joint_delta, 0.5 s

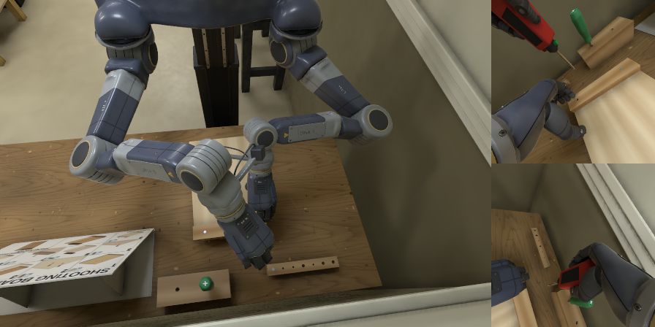R joints 8 84 -59 75 59 -84 18, 568 44 255, 2 -5 -100, 78 63 -1, 33, tips -2 20 122, 20 66 125, 5 71 126, -13 76 122, -28 65 110. L joints 33 73 -89 115 41 -91 78, 445 69 113, -4 -2 -100, -100 1 4, 64, tips 15 -7 124, 21 -86 125, 5 -86 125, -12 -86 122, -27 -88 109. Torso joints 605. Base. Camera 669 5 819, -46 7 -89, 11 99 2

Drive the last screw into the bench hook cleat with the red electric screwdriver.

R336540444329363506701485t513546483i500478491m500485495r500493498l500500500 L540492471634469422568499t500500500m500500500r500500500 T499
